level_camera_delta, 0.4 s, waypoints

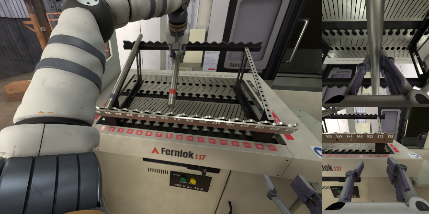R 312 334 210, 18 0 98, 98 0 -18, 62. L 75 92 632, 11 80 60, -98 0 18, 23. Camera 1233, 0 47 88, 100 0 0

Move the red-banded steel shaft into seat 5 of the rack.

R500499499500500500500 L419499503499500500477
